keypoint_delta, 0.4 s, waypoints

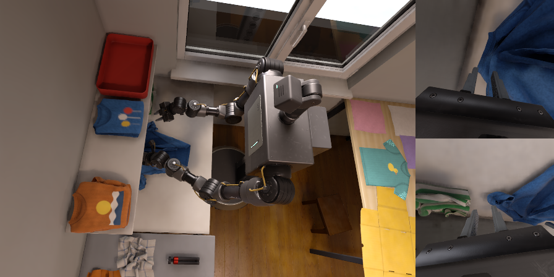R -117 1358 609, -63 78 -2, 30 21 -93, 30. L -216 1362 362, -70 66 26, 69 72 5, 30. Base. Camera 1434, 13 93 33, 99 -14 0

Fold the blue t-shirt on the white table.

R504493499496498499497499500 L517496457498494513500511468 B500500500
